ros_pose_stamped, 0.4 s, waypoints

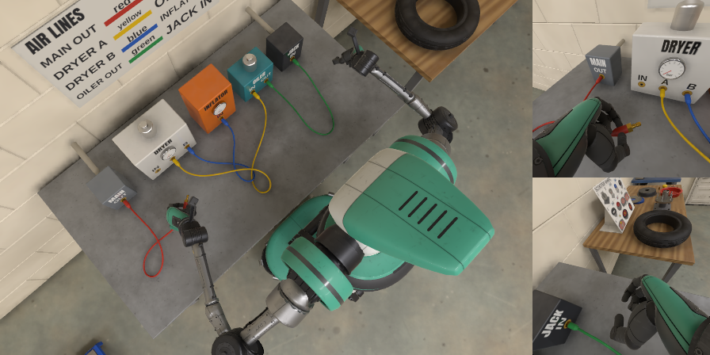R 483 -427 163, 58 24 -78, 0 -96 -29, 13, tips 17 27 106, 17 67 108, 6 43 74, -10 40 66, -21 39 59. L 471 338 82, 22 -46 -86, -79 -60 11, 2, tips 17 -34 106, 19 -57 108, 7 -45 63, -10 -42 56, -22 -42 51. Base. Camera 128 291 1347, 17 -17 -97, -69 -72 1
right_pose: {position: {x: 0.4829, y: -0.4266, z: 0.1626}, orientation: {x: -0.941, y: 0.044, z: -0.303, w: 0.142}}
right_gripper: {position: 0.0127}
right_thumb: {thumb_x: 0.0172, thumb_y: 0.0274, thumb_z: 0.1064}
right_index: {index_x: 0.0172, index_y: 0.0669, index_z: 0.1078}
right_middle: {middle_x: 0.0063, middle_y: 0.0434, middle_z: 0.0740}
right_ring: {ring_x: -0.0103, ring_y: 0.0403, ring_z: 0.0657}
right_little: {little_x: -0.0213, little_y: 0.0393, little_z: 0.0594}
left_pose: {position: {x: 0.4711, y: 0.3381, z: 0.0816}, orientation: {x: 0.870, y: -0.416, z: 0.208, w: 0.164}}
left_gripper: {position: 0.0017}
left_thumb: {thumb_x: 0.0172, thumb_y: -0.0344, thumb_z: 0.1061}
left_index: {index_x: 0.0187, index_y: -0.0570, index_z: 0.1079}
left_middle: {middle_x: 0.0066, middle_y: -0.0454, middle_z: 0.0626}
left_ring: {ring_x: -0.0098, ring_y: -0.0424, ring_z: 0.0560}
left_little: {little_x: -0.0221, little_y: -0.0418, little_z: 0.0509}
base: {forward: 0.0000, left: 0.0000, turn_left: 0.000}

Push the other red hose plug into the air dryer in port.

right_pose: {position: {x: 0.4828, y: -0.4266, z: 0.1627}, orientation: {x: -0.941, y: 0.044, z: -0.303, w: 0.142}}
right_gripper: {position: 0.0126}
right_thumb: {thumb_x: 0.0169, thumb_y: 0.0270, thumb_z: 0.1068}
right_index: {index_x: 0.0169, index_y: 0.0670, index_z: 0.1079}
right_middle: {middle_x: 0.0063, middle_y: 0.0433, middle_z: 0.0741}
right_ring: {ring_x: -0.0103, ring_y: 0.0402, ring_z: 0.0656}
right_little: {little_x: -0.0209, little_y: 0.0394, little_z: 0.0595}
left_pose: {position: {x: 0.5321, y: 0.3336, z: 0.0761}, orientation: {x: 0.952, y: -0.160, z: 0.230, w: 0.123}}
left_gripper: {position: 0.0000}
left_thumb: {thumb_x: 0.0204, thumb_y: -0.0572, thumb_z: 0.0915}
left_index: {index_x: 0.0235, index_y: -0.0342, index_z: 0.0916}
left_middle: {middle_x: 0.0066, middle_y: -0.0446, middle_z: 0.0631}
left_ring: {ring_x: -0.0099, ring_y: -0.0418, ring_z: 0.0562}
left_little: {little_x: -0.0218, little_y: -0.0419, little_z: 0.0509}
base: {forward: -0.0001, left: 0.0000, turn_left: 0.000}
